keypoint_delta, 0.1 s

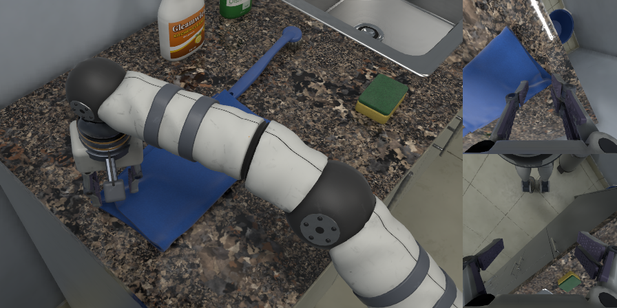R 486 490 366, 0 100 0, -100 0 -5, 120. L -143 600 404, -9 99 13, -96 -5 -27, 42. Camera 1578, 4 79 62, 100 -5 0

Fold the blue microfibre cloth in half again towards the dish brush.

R500500500 L500506489528509478510495515
